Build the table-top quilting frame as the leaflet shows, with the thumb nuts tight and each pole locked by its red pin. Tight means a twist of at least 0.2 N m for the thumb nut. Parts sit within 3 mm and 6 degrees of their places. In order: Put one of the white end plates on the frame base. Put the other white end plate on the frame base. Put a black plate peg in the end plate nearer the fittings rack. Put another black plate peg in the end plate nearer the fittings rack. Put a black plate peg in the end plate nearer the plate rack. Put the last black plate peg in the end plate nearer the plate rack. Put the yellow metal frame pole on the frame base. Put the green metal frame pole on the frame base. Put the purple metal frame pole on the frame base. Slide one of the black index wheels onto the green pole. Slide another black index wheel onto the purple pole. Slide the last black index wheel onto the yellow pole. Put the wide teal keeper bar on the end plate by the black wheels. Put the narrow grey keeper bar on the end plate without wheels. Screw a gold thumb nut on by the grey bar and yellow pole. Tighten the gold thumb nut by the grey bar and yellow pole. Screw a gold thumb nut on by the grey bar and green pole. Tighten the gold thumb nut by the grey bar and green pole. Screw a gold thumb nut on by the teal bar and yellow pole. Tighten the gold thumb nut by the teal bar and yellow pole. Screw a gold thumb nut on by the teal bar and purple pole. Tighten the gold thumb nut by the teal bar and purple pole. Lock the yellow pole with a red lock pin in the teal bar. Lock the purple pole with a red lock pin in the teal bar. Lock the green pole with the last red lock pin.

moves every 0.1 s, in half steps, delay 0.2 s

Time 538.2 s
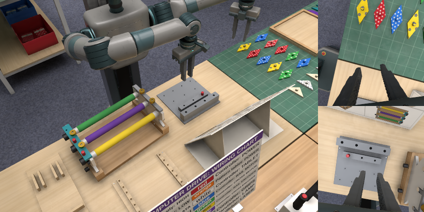C549 R520710472499600500421499439028e441645441 L588712538500600500586500448045e593683613

R557552535
R546566527
R539572521
R527572516
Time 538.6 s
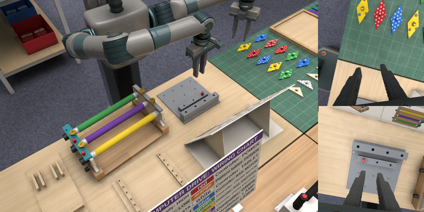C549 R533716480499600500421499439028e454649449 L588712538500600500586500448045e593683613

R518568512
R508568506
R501566502
R498566501
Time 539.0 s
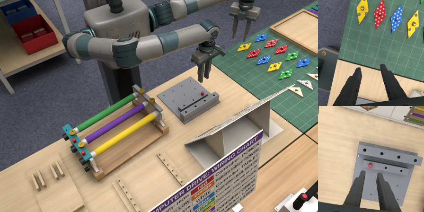C549 R539728483499600500421499439028e460656451 L589712538500600500586500448045e593683613

R498562501
R499550502
R496536501
R497520503
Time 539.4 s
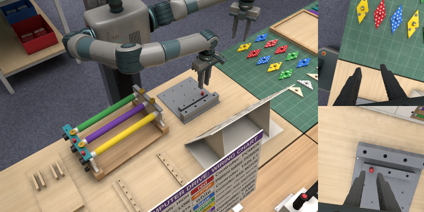C549 R539739484500600500421500439028e462662450 L588712538500600500586500448045e593683613

R496508501
hold
hold
hold
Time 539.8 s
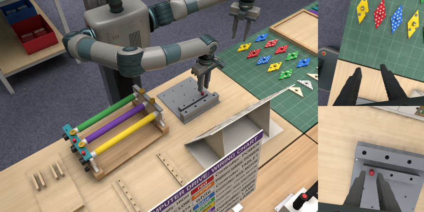C549 R539744484500600500421500439028e462664449 L588712538500600500586500448045e593683613

hold
hold
R496498499
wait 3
R496506501
R496516501500500500503
R496524501
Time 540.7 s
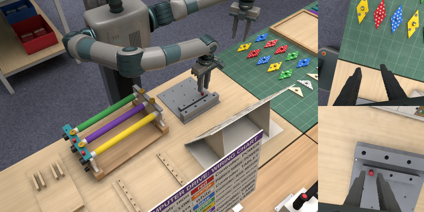C549 R539744483500600500421500439028e462664449 L588712538500600500586500448045e593683613

R496528501499500498494
R496526501
R496524501
R496520501
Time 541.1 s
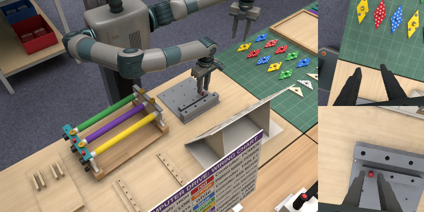C549 R539748483500600500421500439026e462666448 L588712538500600500586500448045e593683613

R498518501
R498512501
hold
hold
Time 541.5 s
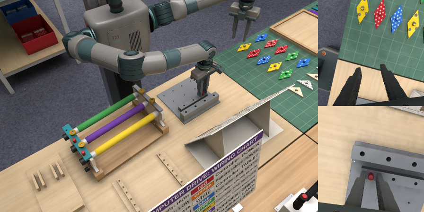C549 R539752483500600500421500439025e462668448 L588712538500600500586500448045e593683613

hold
R496498501500500500475
hold
hold
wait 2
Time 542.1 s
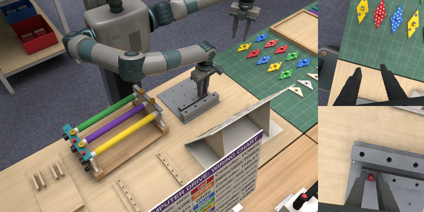C549 R539753483500600500421500439025e463669448 L588712538500600500586500448045e593683613

hold
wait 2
R498488501
R496480501
R498472501
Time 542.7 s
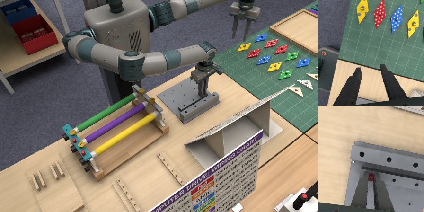C549 R539753483500600500421500439012e463669448 L588712538500600500586500448045e593683613

R498470501e500482508
R498468499
R496466499
R496462501
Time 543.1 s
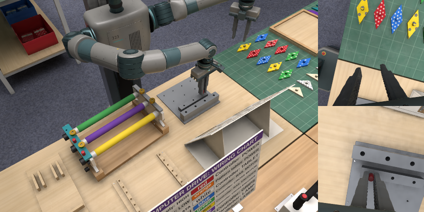C549 R539749483500600500421500439012e462667448 L588712538500600500586500448045e593683613

R498456501
R498442501
R498426501
R496408501
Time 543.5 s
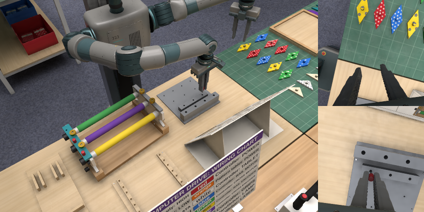C549 R539742483500600500421500439012e461663449 L588712538500600500586500448045e593683613

R494400500
R484398494
R471398485
R453402477
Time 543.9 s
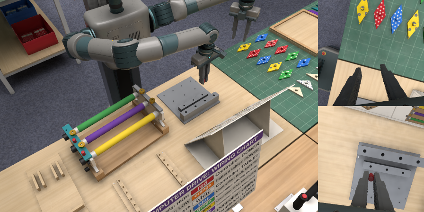C549 R538728483501600500421500439012e460656450 L588712538500600500586500448045e593683613

R439408470
R427420465
R419432459
R405454454501500502500
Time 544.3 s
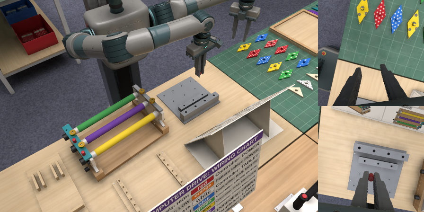C549 R531712479501600500421501439012e452647449 L588712538500600500586500448045e593683613

R392474450
R382490450
R378498451
R378500451
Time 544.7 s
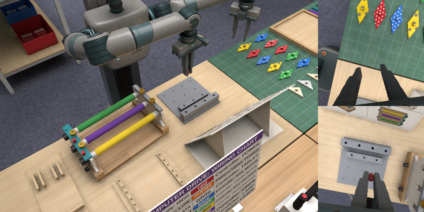C549 R516705471501600500421500439012e438642441 L588712538500600500586500448045e593683613

R378500451
R377498449
R377498449
R379498449e382510469
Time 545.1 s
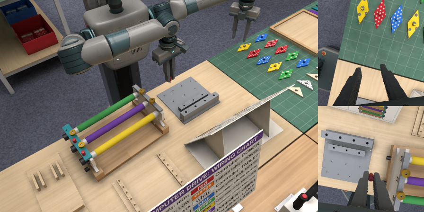C549 R496705463501600500421500439012e419642432 L588712538500600500586500448045e593683613

R381500448
R381500448
R381500448
R381498448
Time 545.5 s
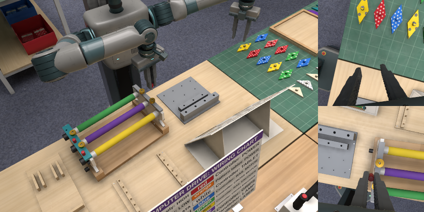C549 R477705454501600500421501439012e399644426 L588712538500600500586500448045e593683613

R381498446
R377498447e374530502
R375498450
R375496450
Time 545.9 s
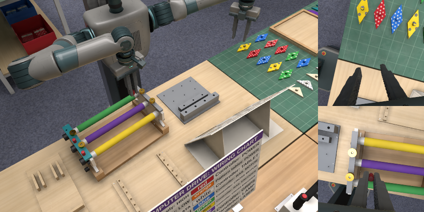C549 R457705445501600500421501439012e378649423 L588712538500600500586500448045e593683613

R377496449
R379496447
R379498449e390540529
R380500451
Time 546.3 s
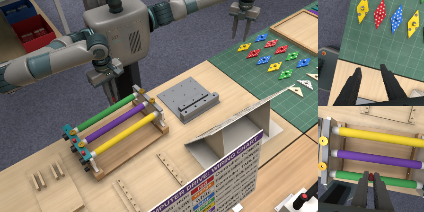C549 R437705436501600500421501439012e357654425 L588712538500600500586500448045e593683613

R382500452
R385502454
R389500454
R401502460
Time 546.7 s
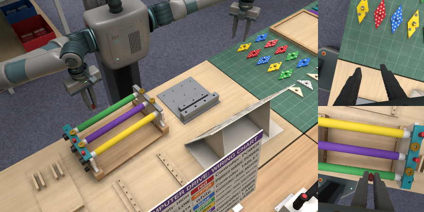C549 R418705427501600500421501439012e338662430 L588712538500600500586500448045e593683613

R412504463e441530534
R428510469
R439512472
R448516474
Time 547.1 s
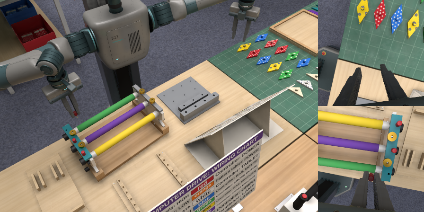C549 R402705420501600500421501439012e325669436 L588712538500600500586500448045e593683613

R455520477
R462518481
R469514485
R481508492
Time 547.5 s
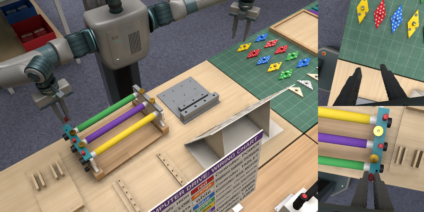C549 R393708416500600500421500439012e319673440 L588712538500600500586500448045e593683613

hold
hold
hold
hold
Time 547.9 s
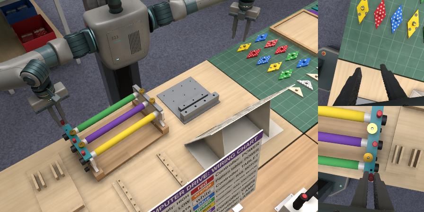C549 R390710414500600500421500439012e317675441 L588712538500600500586500448045e593683613

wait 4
R501506502
R500512500
R500518500
R498518501
R498516501
R499514502
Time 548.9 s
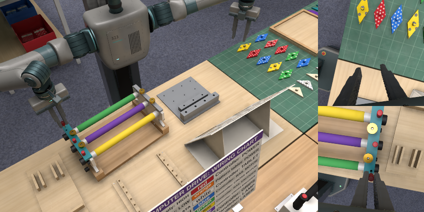C549 R391712414500600500421500439012e317676441 L588712538500600500586500448045e593683613

hold
R499504502
hold
hold
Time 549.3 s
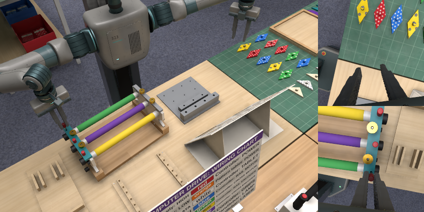C549 R391714414500600500421500439012e316677442 L588712538500600500586500448045e593683613

hold
R498500501
R498502499
R498504499
R498504501
R501504502
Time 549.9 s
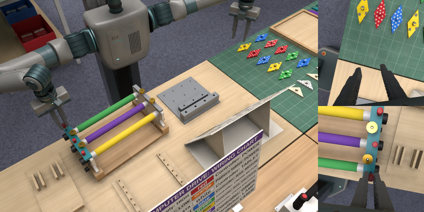C549 R391715414500600500421500439012e316677442 L588712538500600500586500448045e593683613

R501506502
R501506502
R499506502
R499504502
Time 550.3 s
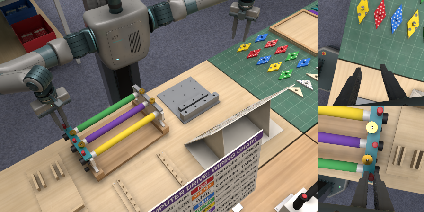C549 R391716413500600500421500439012e316677442 L588712538500600500586500448045e593683613

hold
hold
hold
R499502502
R499506502
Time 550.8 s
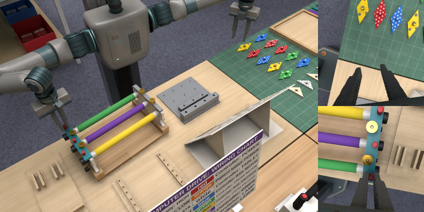C549 R391717414500600500421500439012e316678442 L588712538500600500586500448045e593683613

R499510502
R499510502
R499510502
R499510502
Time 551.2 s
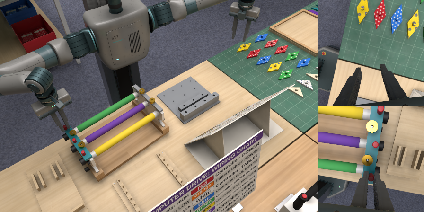C549 R391718414500600500421500439012e315678442 L588712538500600500586500448045e593683613

R500510500
R500508500
hold
hold
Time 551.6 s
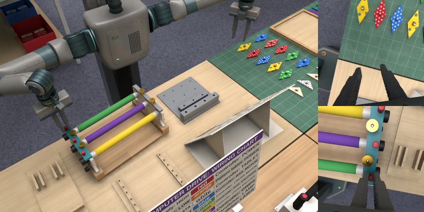C549 R391720414500600500421500439012e315679442 L588712538500600500586500448045e593683613

hold
R498500501500500500505
hold
R498500501500500500509
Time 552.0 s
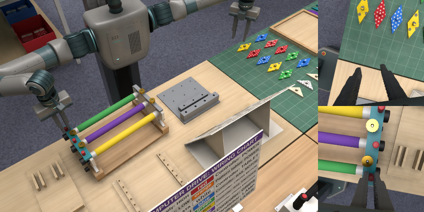C549 R391720414500600500421500439013e315679442 L588712538500600500586500448045e593683613

hold
R499500502500500500514
R499500502500500500504
hold
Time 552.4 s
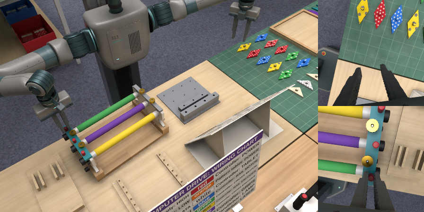C549 R391720414500600500421500439026e315679442 L588712538500600500586500448045e593683613

hold
R501498502499500498509
R500498500
hold
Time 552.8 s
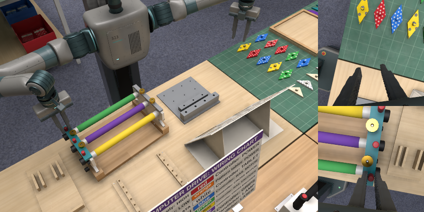C549 R391721414500600500421500439022e315679442 L588712538500600500586500448045e593683613

hold
R499484502
R499470502
R496456501498500501504e509478496
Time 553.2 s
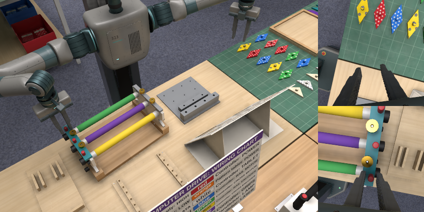C549 R391721413501600500421501439026e315679442 L588712538500600500586500448045e593683613

R494450500500500500505
R489450497
R483454490500500500515
R466456482
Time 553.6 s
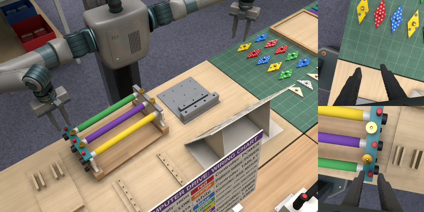C549 R390714413501600500421500439031e316677442 L588712538500600500586500448045e593683613

R450458474501500502516
R432458468e484492519
R424458464500500500515e478482526
R422458462e476470533
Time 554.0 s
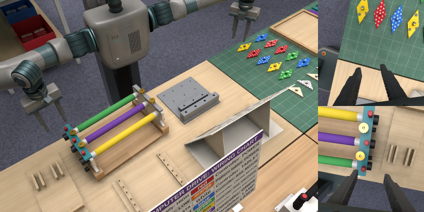C549 R385707410500600500421500439062e315675443 L588712538500600500586500448045e593683613

R422460462498500501509e478464535
R432466468e483466529
R442470474499500502504e488470524
R456476481
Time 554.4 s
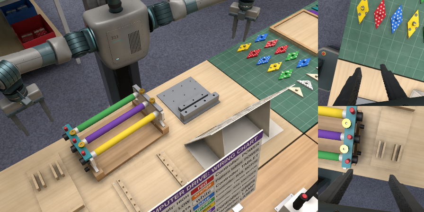C549 R372700403501600500421501439086e311672448 L588712538500600500586500448045e593683613

R467482486e497480511
hold
hold
hold
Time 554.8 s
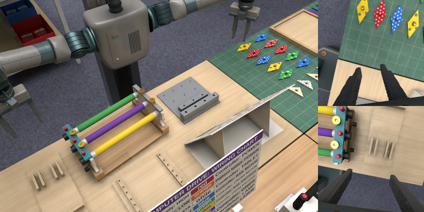C549 R365696400500600500421500439090e309668451 L588712538500600500586500448045e593683613

hold
hold
hold
hold
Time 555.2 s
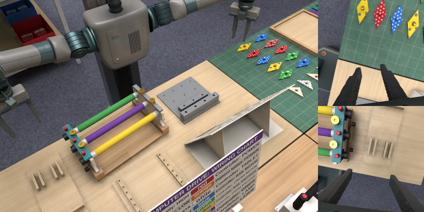C549 R365696399500600500421500439090e309667451 L588712538500600500586500448045e593683613

hold
hold
hold
hold
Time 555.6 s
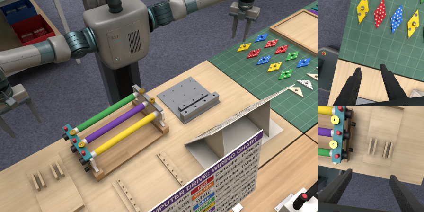C549 R365696399500600500421500439090e309667451 L588712538500600500586500448045e593683613

done
